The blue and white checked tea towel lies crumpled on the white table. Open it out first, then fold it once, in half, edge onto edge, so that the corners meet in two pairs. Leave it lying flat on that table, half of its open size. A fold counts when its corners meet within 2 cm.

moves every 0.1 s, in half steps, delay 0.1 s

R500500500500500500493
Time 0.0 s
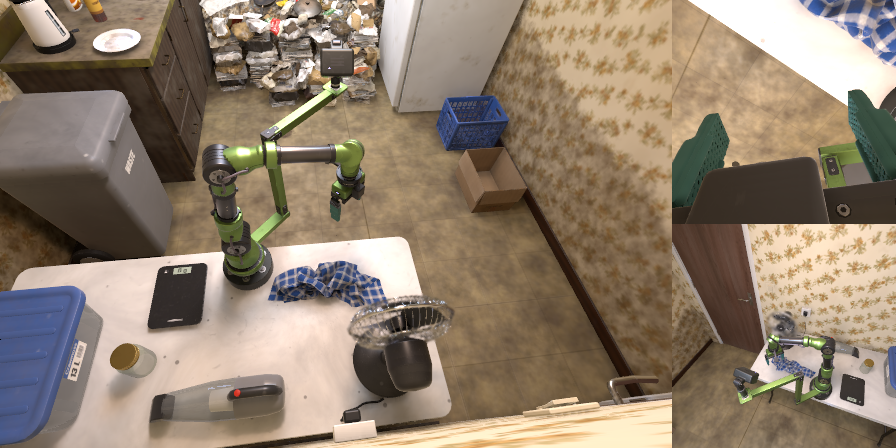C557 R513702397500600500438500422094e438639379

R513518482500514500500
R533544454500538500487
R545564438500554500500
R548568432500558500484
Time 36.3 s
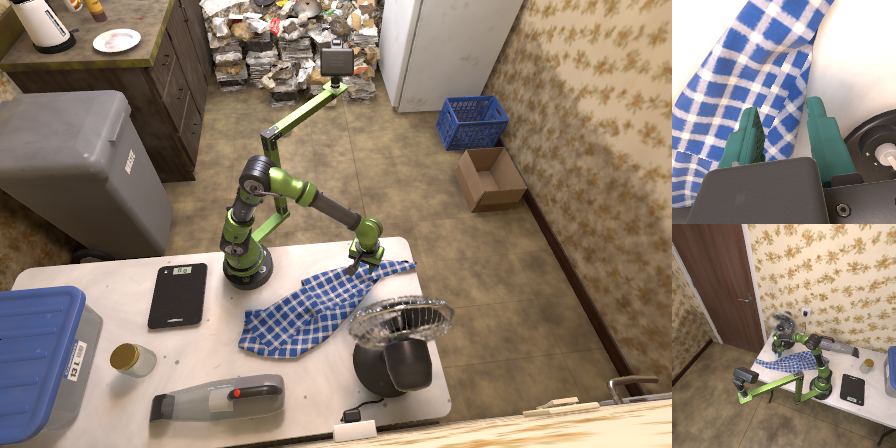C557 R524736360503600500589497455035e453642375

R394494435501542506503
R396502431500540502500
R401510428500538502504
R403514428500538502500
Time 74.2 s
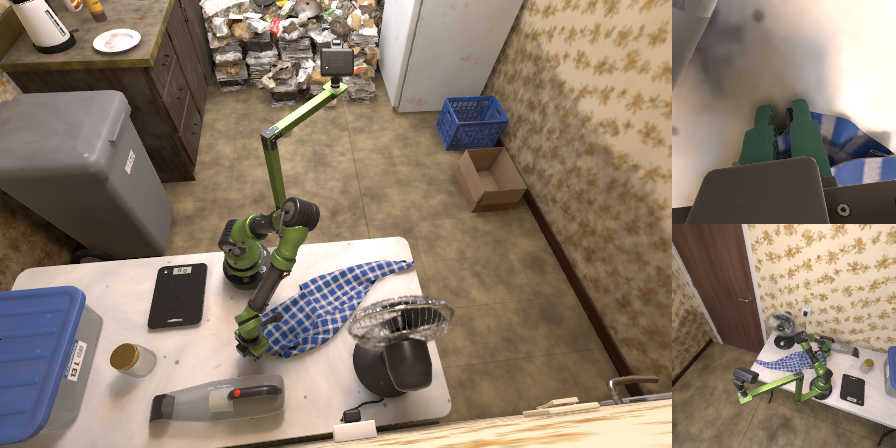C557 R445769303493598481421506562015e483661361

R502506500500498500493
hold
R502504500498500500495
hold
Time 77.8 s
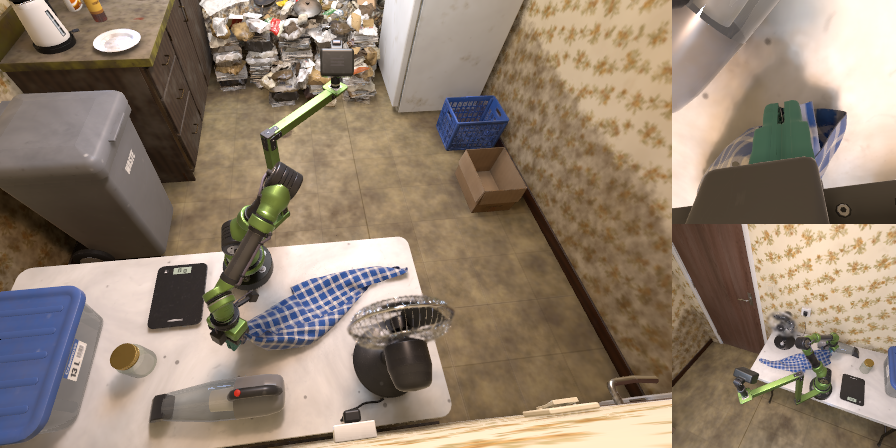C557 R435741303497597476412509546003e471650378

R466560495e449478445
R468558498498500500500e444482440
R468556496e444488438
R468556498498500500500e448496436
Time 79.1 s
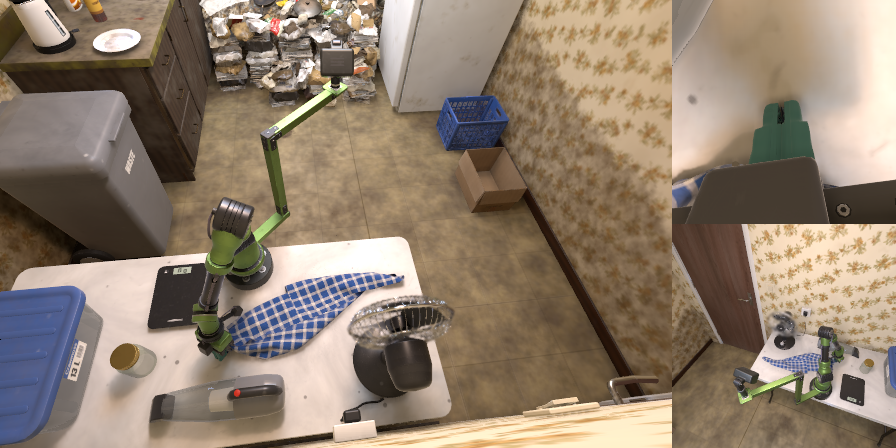C557 R420767302498596473412511546003e449646348

hold
hold
hold
hold
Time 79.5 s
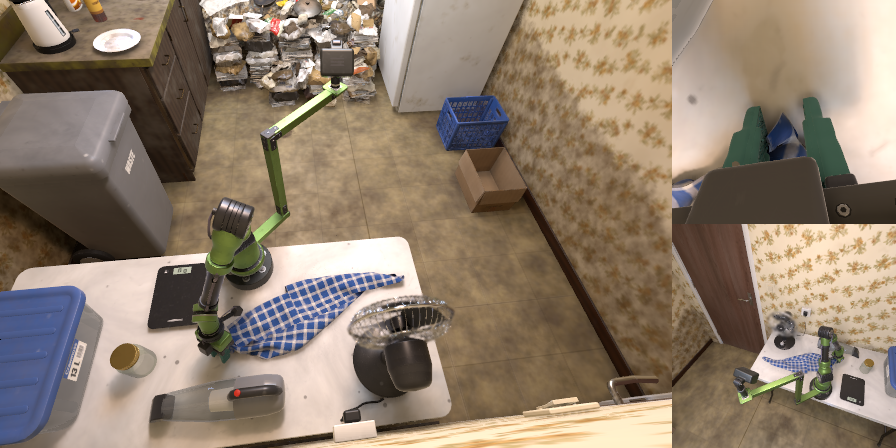C557 R420767302498596473412511546030e450646348

R500498500
R499476494
R495446489
R501444492504490501503
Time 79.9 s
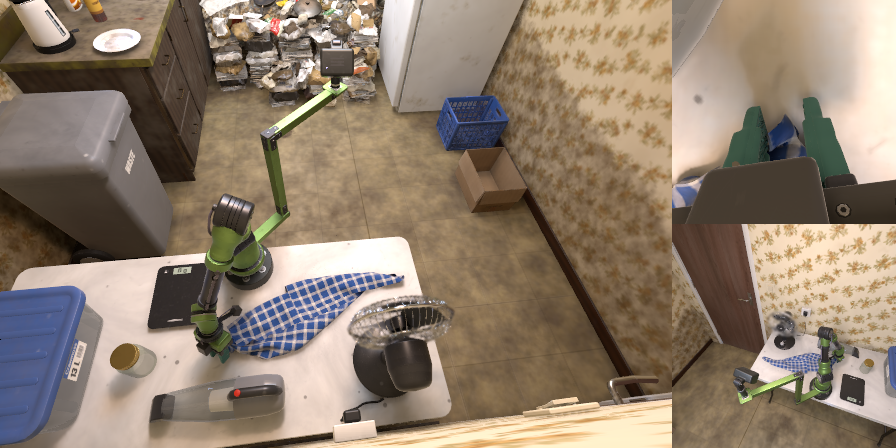C557 R420762301498596473412511546030e449644354

R510458499508480503505
R518468504512474504500
R522468505512472504500
R524466505511470506500
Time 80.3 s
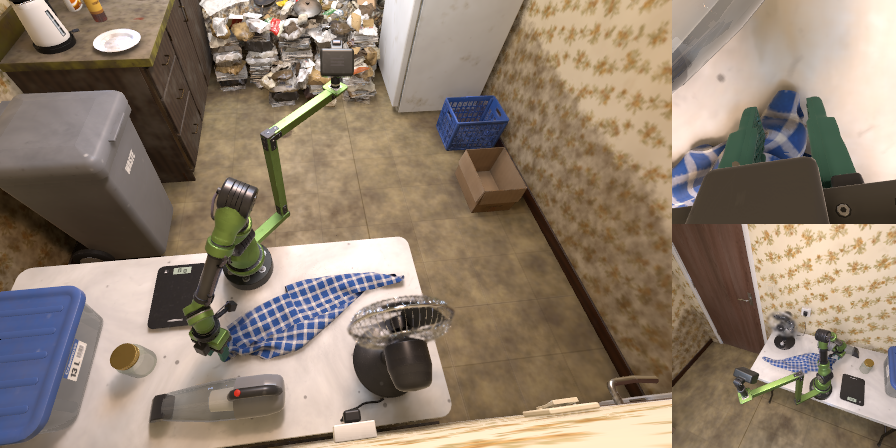C557 R423753301500598479405507530035e451643361

R527466508513470506505
R527466508513470506500
R525466507511472506500
R517476506508480503500
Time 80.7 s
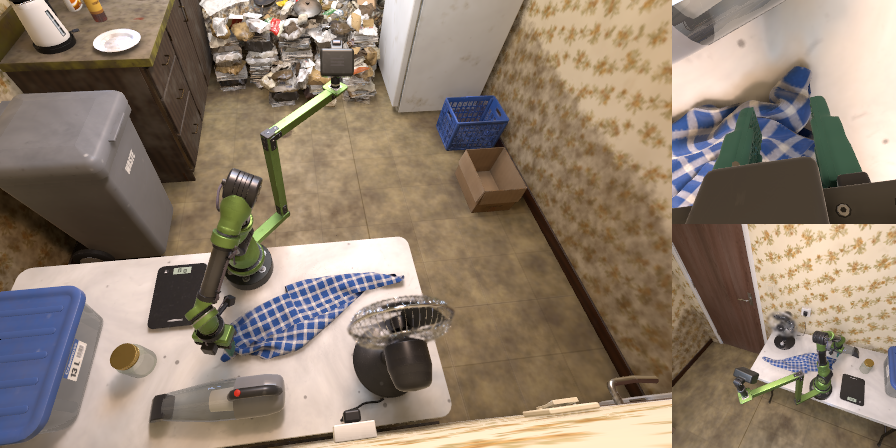C557 R428746303499599488400500509040e453642367

R508492503
hold
hold
R506500501500526500500e536512499
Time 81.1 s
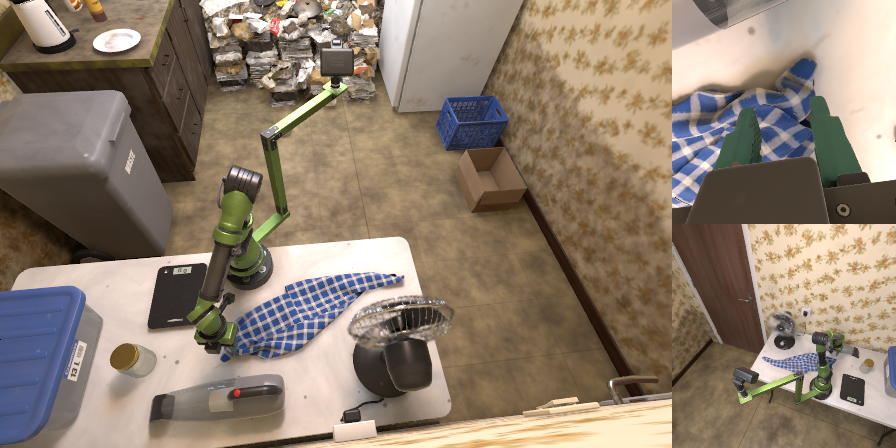C557 R429745303499599489400500505040e453642368

R512502502500552500500
R514502502500562500500
R514502502500562500500
R514500502498562502500
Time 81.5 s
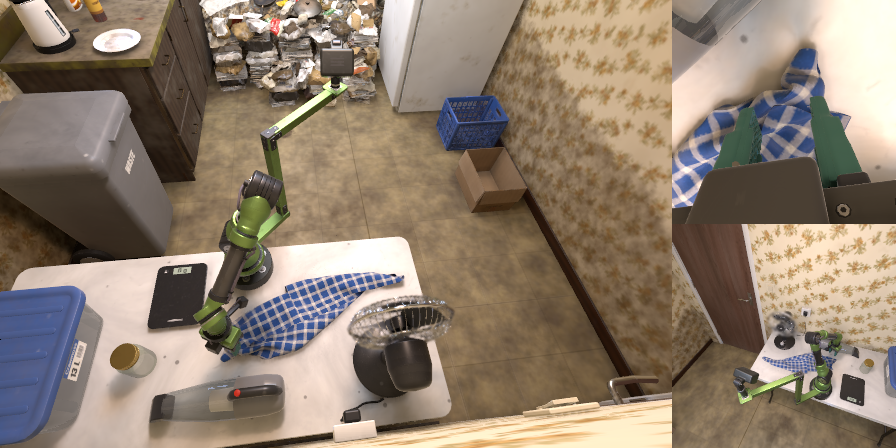C557 R432745303495599491411500545040e466648367

R514502504498560502500
R514502504500560500500
R514502504500562500500
R514500504500562502500
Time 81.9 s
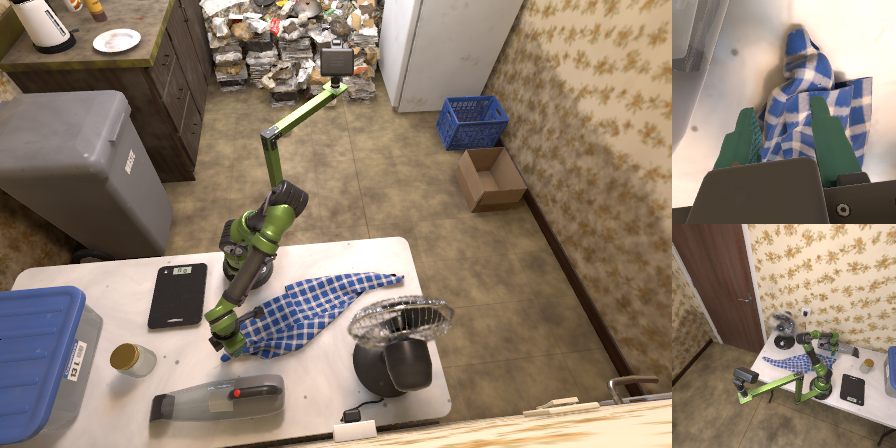C557 R435745304490599494440499580040e479657367

R514500504500560502500
R516502504500560500500e547550492
R516502504498562500500
R514502504498562500500
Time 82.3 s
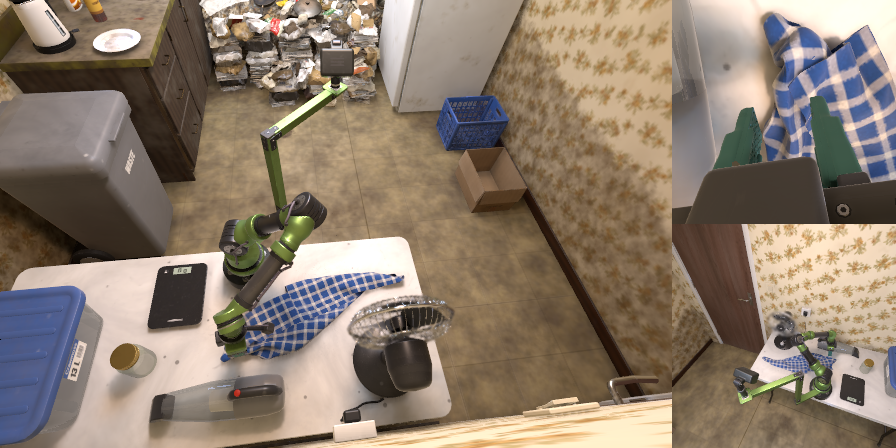C557 R438746305487599498482499598040e490667366

R514502504500560500500
R516502504500560500500
R516502504500558502500
R508502503500536502500
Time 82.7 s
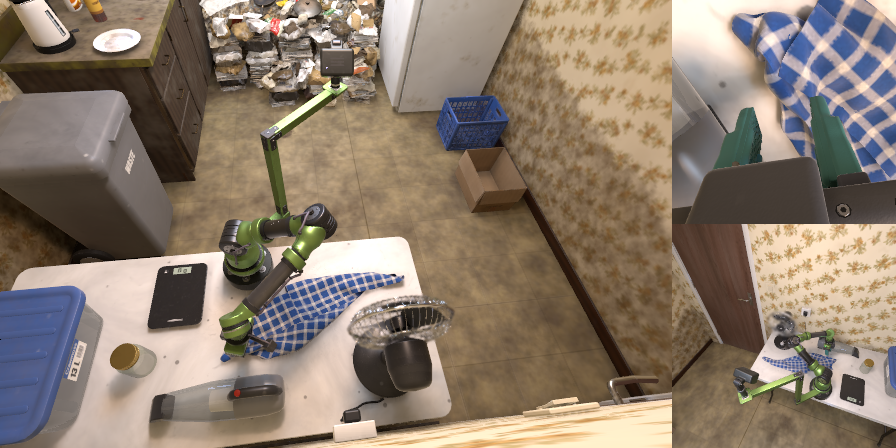C557 R441746306487599504526500597040e496676365

R502500502500512500500
hold
hold
R499508506506476497503
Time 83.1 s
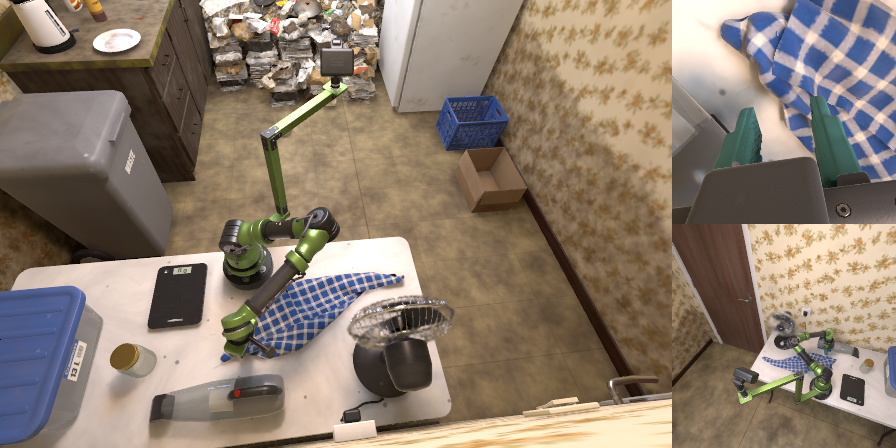C557 R441746306487599504531500595040e496677364

R498514514511450493505
R498516516513440492500
R498514516513440492508
R496514518513440492500e470464498
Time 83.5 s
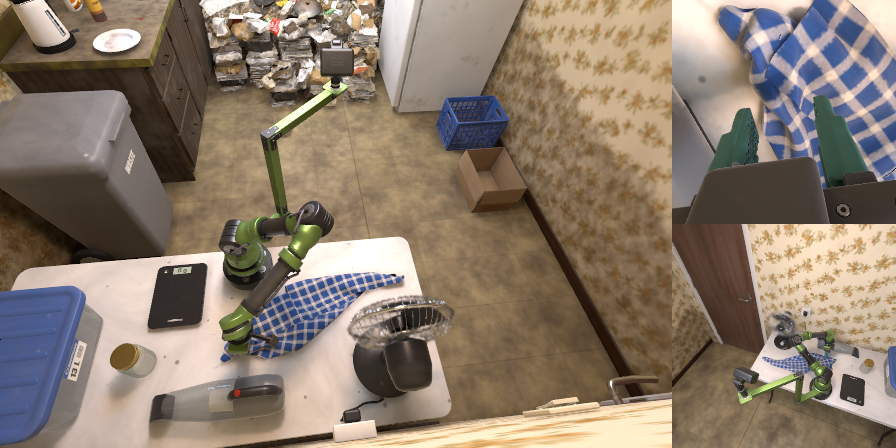C557 R441749309490599509492490599048e490668364

R496516518513440492500
R498516518513440492500
R498514516513444494500
R499508510506464497500
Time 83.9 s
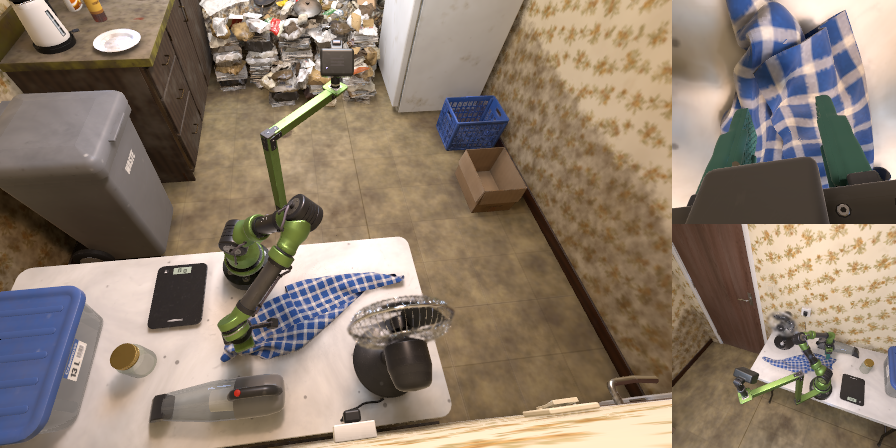C557 R440752313490599514450483585048e483661363

R498502502502488498503
R500500500
R500500500
hold
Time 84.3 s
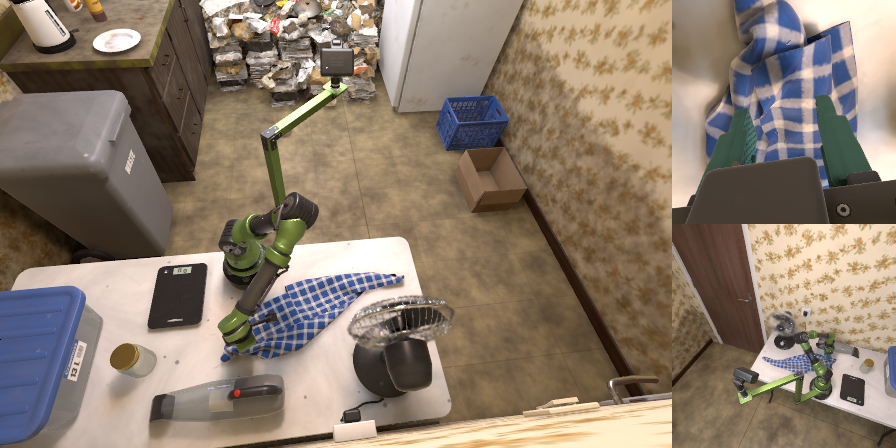C557 R440753313490598515445483582048e482660363

R500500500500500500503
R500500500500500500503
R500500500500500500503
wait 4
R504520499493500495488
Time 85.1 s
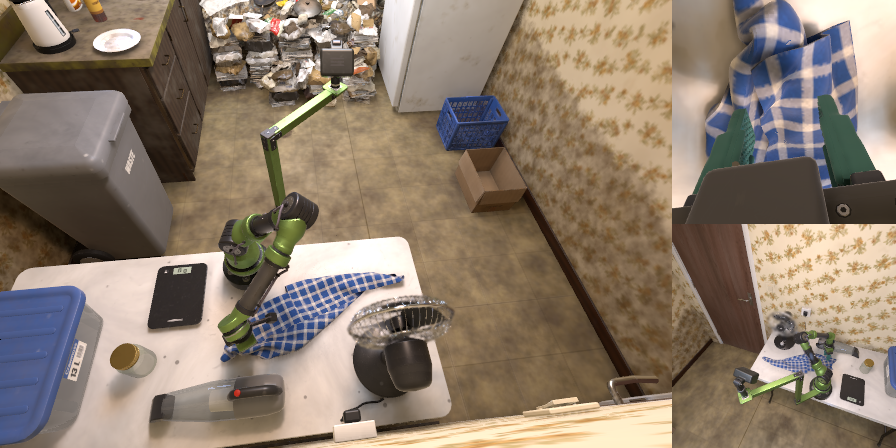C557 R440753313490598515445483582051e482660363

R506540499485500490500
R504544501489500492500
R500538500494500497500
R500536500
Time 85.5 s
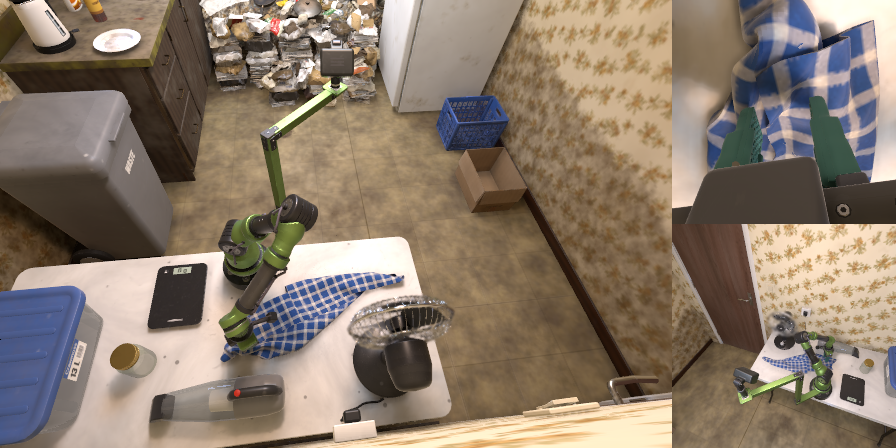C557 R441761313495600508445491583039e482661361

R500532500
R500520500
hold
hold
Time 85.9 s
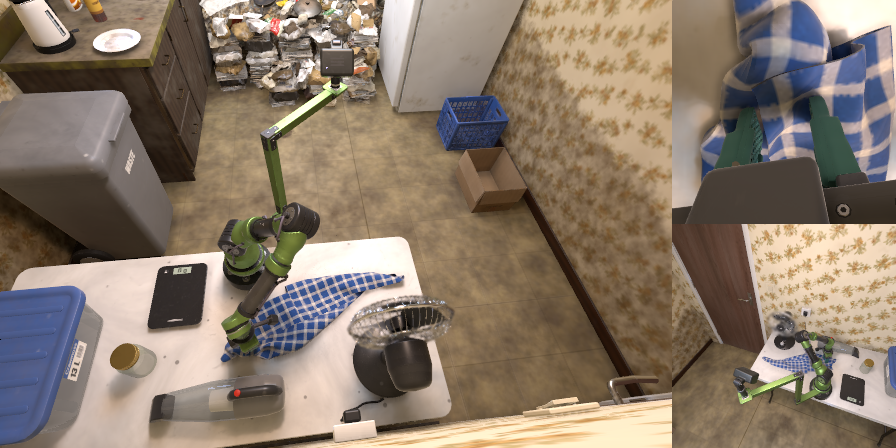C557 R441766313495600507445491583039e483663358

hold
R497500504500500500490
R495500509500500500490
R492498511500500500490
R492498511
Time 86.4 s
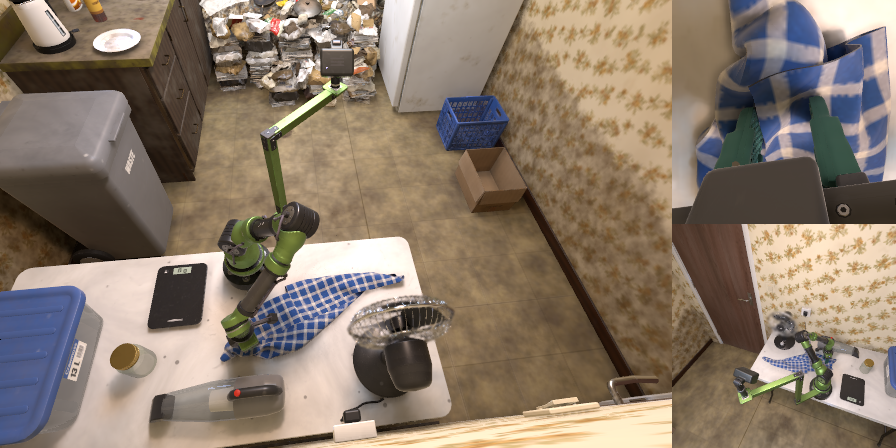C557 R440766314495600507444491583032e483662358

R495500505500500500490
R498500502500500500490
R500500500500500500496
R500500500500500500491
R500500500500500500491
